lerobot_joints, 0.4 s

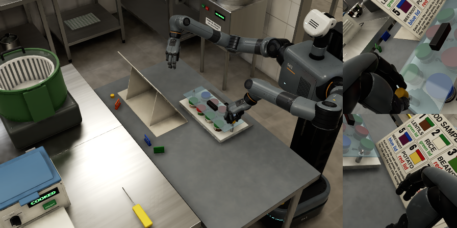R joints 21 65 19 83 87 -100 -44, 522 -529 139, 0 0 -100, 70 71 0, 57, tips 17 9 124, 27 83 124, 6 83 125, -13 40 66. L joints 102 56 -86 119 -110 63 -107, 455 -26 103, 0 0 -100, -94 34 0, 12, tips 17 -33 123, 25 -62 124, 6 -62 124, -14 -43 56. Torso joints 580. Base. Camera 1240 1019 1349, -29 -67 -68, -90 43 -3
{"right_j1.pos": 21.2, "right_j2.pos": 64.7, "right_j3.pos": 19.4, "right_j4.pos": 83.2, "right_j5.pos": 87.1, "right_j6.pos": -99.9, "right_j7.pos": -44.2, "right_grip.pos": 60, "right_thumb_x.pos": 16.6, "right_thumb_y.pos": 9.5, "right_thumb_z.pos": 123.7, "right_index_x.pos": 26.9, "right_index_y.pos": 83.3, "right_index_z.pos": 124.4, "right_middle_x.pos": 5.6, "right_middle_y.pos": 83.2, "right_middle_z.pos": 124.9, "right_ring_x.pos": -13.1, "right_ring_y.pos": 40.4, "right_ring_z.pos": 66.4, "left_j1.pos": 101.7, "left_j2.pos": 56.4, "left_j3.pos": -86.3, "left_j4.pos": 118.7, "left_j5.pos": -109.8, "left_j6.pos": 62.8, "left_j7.pos": -107.4, "left_grip.pos": 13, "left_thumb_x.pos": 16.9, "left_thumb_y.pos": -33.1, "left_thumb_z.pos": 122.9, "left_index_x.pos": 24.9, "left_index_y.pos": -62.2, "left_index_z.pos": 124.2, "left_middle_x.pos": 5.6, "left_middle_y.pos": -62.1, "left_middle_z.pos": 124.5, "left_ring_x.pos": -13.6, "left_ring_y.pos": -42.8, "left_ring_z.pos": 56.0, "t1.pos": 580.3, "forward.pos": 0.0, "left.pos": 0.0, "turn_left.pos": 0.0}

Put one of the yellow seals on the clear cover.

{"right_j1.pos": 21.2, "right_j2.pos": 64.7, "right_j3.pos": 19.4, "right_j4.pos": 83.2, "right_j5.pos": 87.1, "right_j6.pos": -99.9, "right_j7.pos": -44.2, "right_grip.pos": 60, "right_thumb_x.pos": 16.7, "right_thumb_y.pos": 9.0, "right_thumb_z.pos": 123.6, "right_index_x.pos": 27.3, "right_index_y.pos": 82.9, "right_index_z.pos": 124.4, "right_middle_x.pos": 5.6, "right_middle_y.pos": 83.3, "right_middle_z.pos": 124.9, "right_ring_x.pos": -13.2, "right_ring_y.pos": 40.4, "right_ring_z.pos": 66.5, "left_j1.pos": 101.5, "left_j2.pos": 56.2, "left_j3.pos": -86.4, "left_j4.pos": 118.6, "left_j5.pos": -110.1, "left_j6.pos": 62.8, "left_j7.pos": -107.2, "left_grip.pos": 0, "left_thumb_x.pos": 17.3, "left_thumb_y.pos": -42.6, "left_thumb_z.pos": 120.0, "left_index_x.pos": 24.9, "left_index_y.pos": -58.2, "left_index_z.pos": 123.0, "left_middle_x.pos": 5.6, "left_middle_y.pos": -56.4, "left_middle_z.pos": 122.4, "left_ring_x.pos": -13.4, "left_ring_y.pos": -42.4, "left_ring_z.pos": 56.2, "t1.pos": 580.4, "forward.pos": -0.1, "left.pos": 0.0, "turn_left.pos": 0.0}
